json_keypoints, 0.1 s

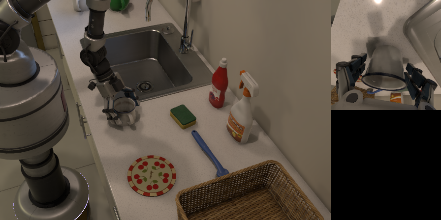R 371 -143 948, 29 -40 -87, 81 59 0, 106. Camera 128 -1029 1879, 30 64 -71, 92 -38 4
{"arm": {"points": [335.6, -95.3, 1052.0, 319.9, -180.1, 947.5, 421.3, -105.6, 947.6]}}

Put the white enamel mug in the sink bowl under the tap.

{"arm": {"points": [334.5, -94.5, 1050.8, 320.1, -180.5, 947.1, 421.0, -105.2, 947.0]}}
